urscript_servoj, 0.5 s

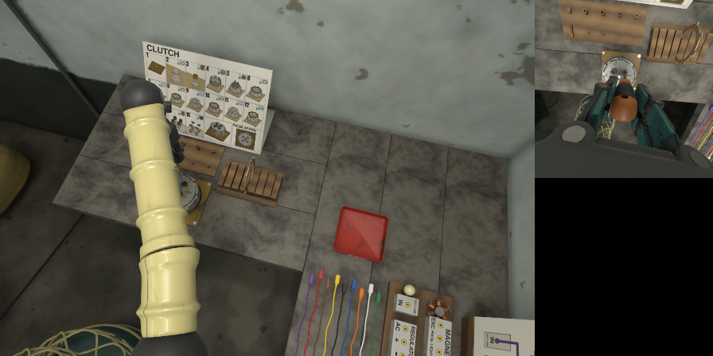R joints 129 32 59 82 -55 -89 -136, 813 -174 270, -4 1 -100, -5 -100 -1, 31. Torso joints 479. Base. Camera 543 -581 1071, 37 17 -91, 41 -91 0
servoj([2.2529, 0.5531, 1.0316, 1.4382, -0.9585, -1.5497, -2.3797])
rq_move(185)
set_torso([0.479])
set_base([0.000, 0.000, 0.0000])

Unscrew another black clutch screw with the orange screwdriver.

servoj([2.3004, 0.5398, 0.9690, 1.4489, -0.9099, -1.5030, -1.9540])
rq_move(254)
set_torso([0.481])
set_base([0.000, 0.000, 0.0001])
